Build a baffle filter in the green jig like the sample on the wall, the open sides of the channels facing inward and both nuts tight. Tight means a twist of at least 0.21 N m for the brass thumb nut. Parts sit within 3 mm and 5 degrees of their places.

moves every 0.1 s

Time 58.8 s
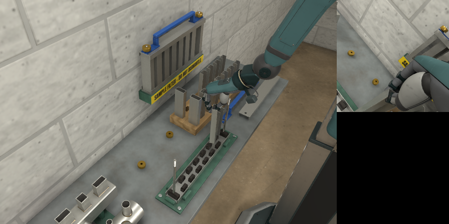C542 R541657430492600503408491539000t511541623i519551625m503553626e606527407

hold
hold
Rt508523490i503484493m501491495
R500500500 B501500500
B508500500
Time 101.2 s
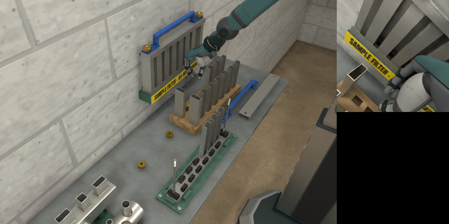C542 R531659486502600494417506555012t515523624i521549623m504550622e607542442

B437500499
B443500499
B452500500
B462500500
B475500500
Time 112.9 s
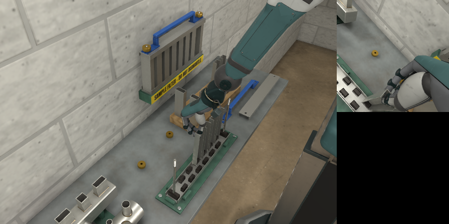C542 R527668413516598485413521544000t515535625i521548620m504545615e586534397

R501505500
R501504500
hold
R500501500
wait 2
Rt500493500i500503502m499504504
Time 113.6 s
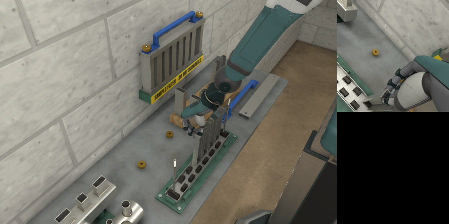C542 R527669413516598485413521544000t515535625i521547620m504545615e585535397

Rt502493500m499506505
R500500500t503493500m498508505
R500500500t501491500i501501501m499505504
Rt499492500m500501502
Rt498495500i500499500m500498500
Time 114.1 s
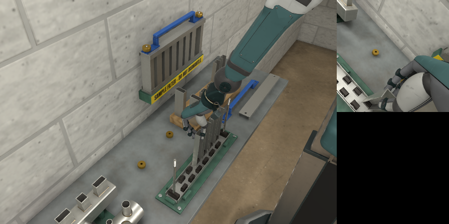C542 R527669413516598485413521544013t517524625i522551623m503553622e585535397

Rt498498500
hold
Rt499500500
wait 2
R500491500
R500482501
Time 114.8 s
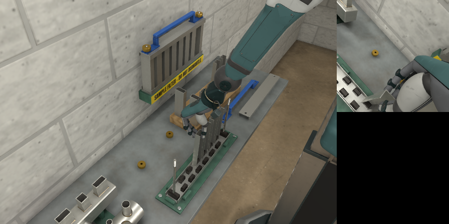C542 R527667413516598485413521544013t515522625i522550623m503551621e586534397

R497480504500501500500
R493484508
R486488516501502501500t500501500m501500500
R481490525502502502500
R476490533502503503500i499500500
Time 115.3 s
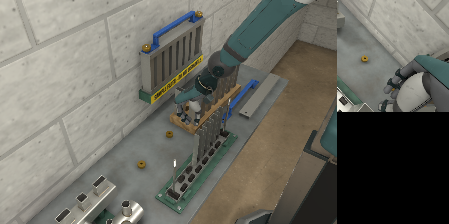C542 R520660421514598486413519547012t515523625i522550622m503551621e589532397

R473489539502504503500
R473488543502504503500m501499500
R475488544503504503500
R479489541503504503500
R483492535502503502500
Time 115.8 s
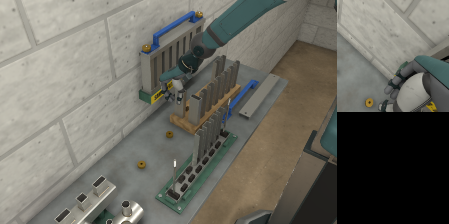C542 R507654442508599489416513553012t515523625i521550622m504550621e586537405

R488497525502502502500
R493504516
R498511508501501501500
R500516503
R500512501
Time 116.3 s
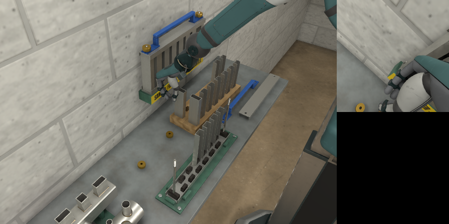C542 R504658448507599490417511555012t515523625i521550622m504550621e583542409

hold
hold
hold
hold
hold
B495500500
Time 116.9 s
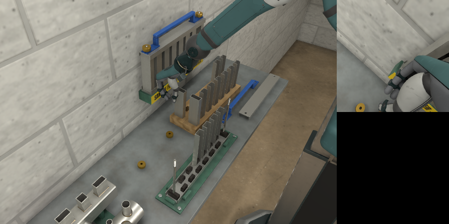C542 R504659448507599490417511555012t515523625i521550622m504550621e582542409

B485500500
R501500501 B473500500
B463500500
B454500500
B446500500
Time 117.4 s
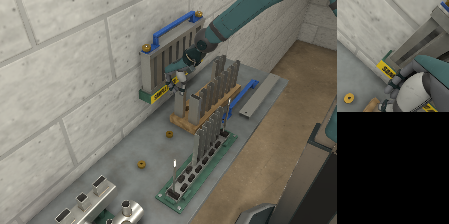C542 R511659458507599490417511555012t515523625i521550622m504550621e591542421

B439500500
B434500500
B431500500
B430500499
B431500499
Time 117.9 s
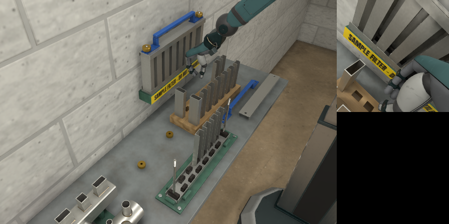C542 R533659488507599490417511555012t515523625i521550622m504550621e611542449

B433500500
B438500500
B445500500
B452500500
B461500500
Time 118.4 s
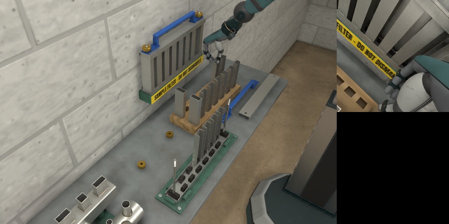C542 R550659511506599490417511555012t515523625i521550622m504550621e630542474

B471500500
B482500500
hold
hold
hold
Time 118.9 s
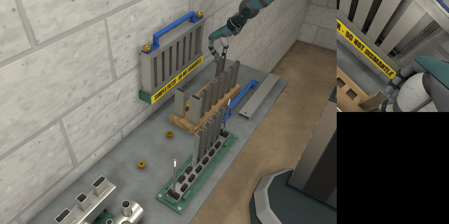C542 R557659520506599490417511555012t515523625i521550622m504550621e635542481

hold
hold
hold
hold
R495506503
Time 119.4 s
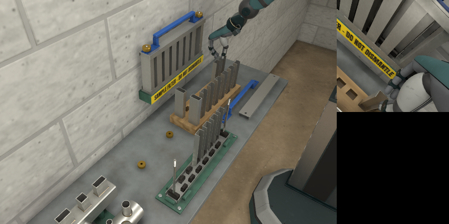C542 R557659520507599490417511555012t515523625i521550622m504550621e635542481

R492512507
R493517506
R495519503
R499520501
R500519500
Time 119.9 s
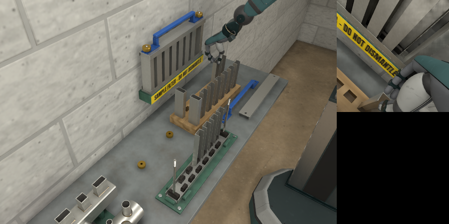C542 R554667522507599490417511555012t515523625i521550622m504550621e630549483

R500512500
R500505500
hold
hold
Rt498506501i500495497m500492495
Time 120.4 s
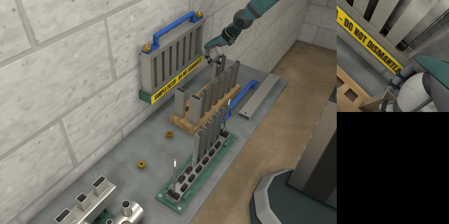C542 R554670522507599490417511555012t515523625i521550622m504550621e629551484

Rt499507501
Rt499508500m501494495
Rt501511499i500497498m501498497
Rt502513498i500497498m501498497
Rt502514497m500497496
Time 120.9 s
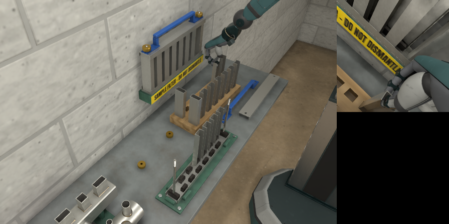C542 R554670522507599490417511555000t514531626i521545619m505543616e629551484

Rt502517495i499497497m501495495
Rt502518494i499496497
Rt502519494
Rt501519494
hold
hold
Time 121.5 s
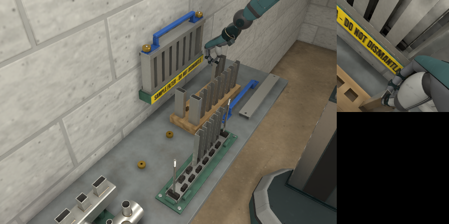C542 R554670522507599490417511555000t515534625i521546619m505544615e629551484

R500492500
R501484499499500499500
R503476498498500496500
R505472496496500493500
R505469496495500491500
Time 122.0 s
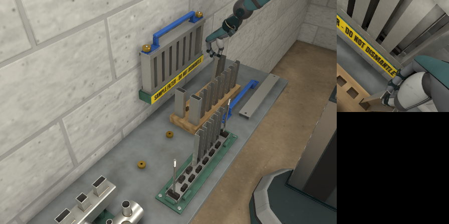C542 R555660520513598486418519555000t515534625i521546619m505544615e632546482

R505468496495501491500
R504472497496501493500
R503476498497500495500
R502479498498500497500
R501476499
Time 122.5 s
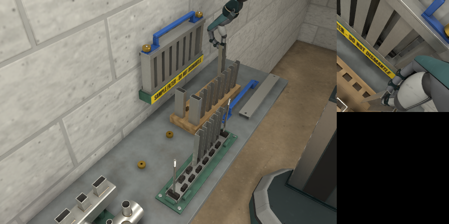C542 R557647519522596481421529554000t515534625i521546619m505544615e635541480

R506470497
R511463494
R515457491
R517454488
R516458482
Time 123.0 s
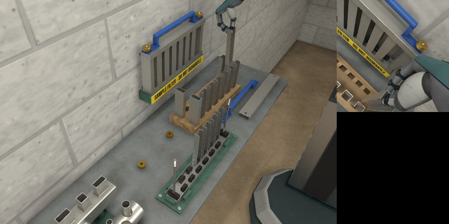C542 R564626515522596481421529554000t515534625i521546619m505544615e646531474

R515466476499498500500
R514476467499497500500
R513484459499496500500
R513492453499496500500
R513497450498495500500
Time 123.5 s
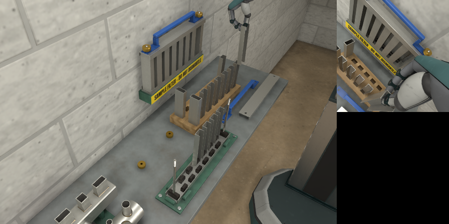C542 R571617498522596481418528549000t515534625i521546619m505544615e658522463

R514499451498495500500
R515499454498496500500
R514499463499497500500
R511500472499497500500
R505500484
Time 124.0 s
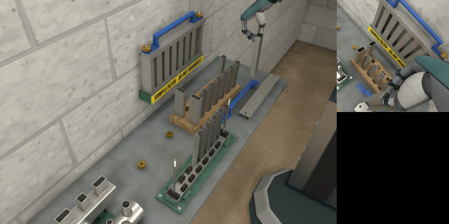C542 R579617477522596481414529542000t515534625i521546619m505544615e668517456

hold
hold
hold
B501500500
B508500501
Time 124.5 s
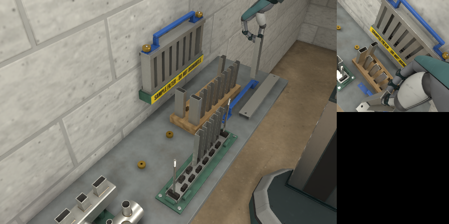C542 R578617476523595480414529542000t515534625i521546619m505544615e668517455

B521500504
B535500507
B548500509
B557501511
B562501512
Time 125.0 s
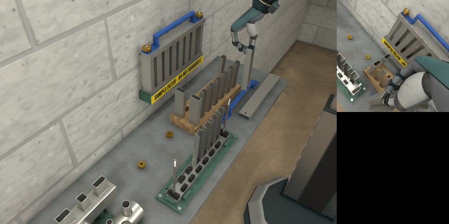C542 R567617457523595481413529540000t515534625i521546619m505544615e657517439

B562501511
B558501510
B549500509
B538500506
B524500504
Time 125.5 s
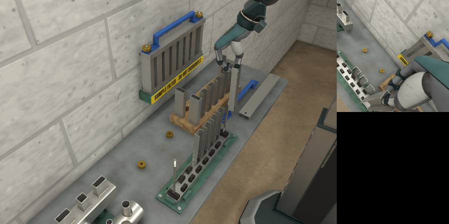C542 R550617428524595482412529537000t515534625i521546619m505544615e642517415

B511500503
B510500499
B522500496
B538500493
B550500492
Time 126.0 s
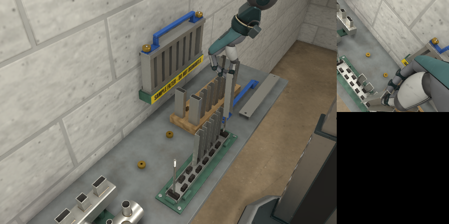C542 R546617422523595481412529537000t515534625i521546619m505544615e636517406

B558500491
B562499489
B562499489
B557499491
B549500494
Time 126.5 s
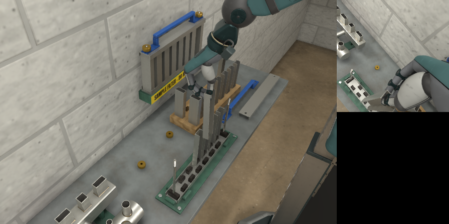C542 R526617398523595481413529541000t515534625i521546619m505544615e618517382

B537500495
B523500497
hold
hold
hold
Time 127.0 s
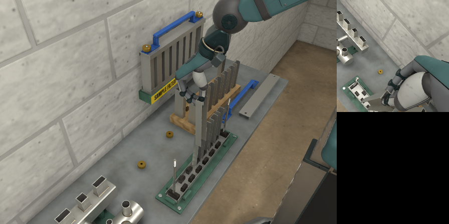C542 R522617393523595481414529541000t515534625i521546619m505544615e612517373

hold
hold
hold
hold
hold
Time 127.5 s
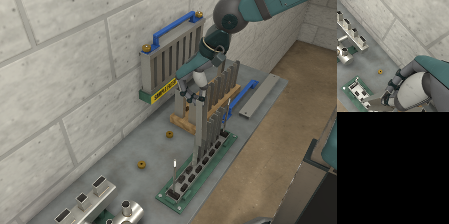C542 R522617393523595481414529541000t515534625i521546619m505544615e612517373

hold
hold
R499509503
R499520507501500501500
R497532511501500502500
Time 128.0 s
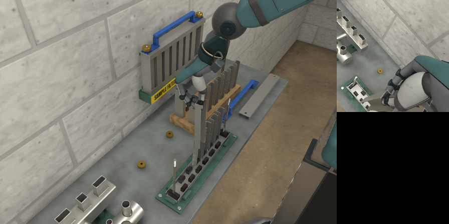C542 R522623395522596481413528542000t515534625i521546619m505544615e610518374

R497540513502501503500
R497546515502501503500
R497549517502501503500
R498548516502500503500
R499544513502500503500
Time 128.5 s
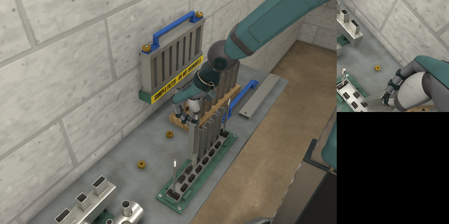C542 R520644402518597484413523543000t515534625i521546619m505544615e596524380

R500536508
R500529504
R500525502
R500521501500500501500
R500512500
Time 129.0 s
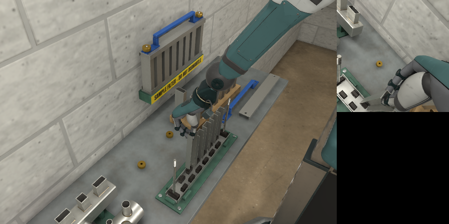C542 R519661404516598485413521544000t515534625i521546619m505544615e586531385

R501504500
hold
hold
R500500500500500500500
hold
R500501500
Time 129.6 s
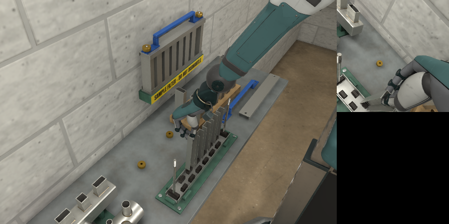C542 R520661404516598485413521544000t515534625i521546619m505544615e585532385

R501503501
R500504501
R500505500
R500505500
R501505500
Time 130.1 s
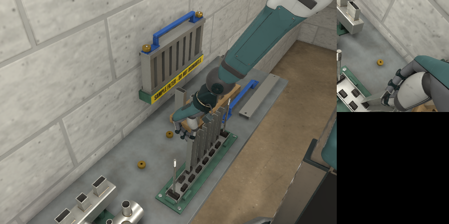C542 R520664404516598485413521544000t515534625i521546619m505544615e584533386

R500504500
R500505500
R500505500
R500505500
R500505500
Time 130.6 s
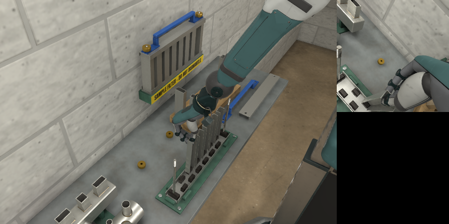C542 R520667404516598485413521544000t515534625i521546619m505544615e582534386

R500505500
R500504500
R500504500
R500504500
R500503500
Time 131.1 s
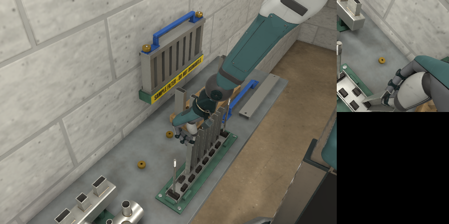C542 R520669404516598485413521544000t515534625i521546619m505544615e580536387

hold
hold
Rt500494500i500503502m499504504
Rt503494499m499506504
Rt505496499i500503502m498508505
Rt503493500i500502502m499504504
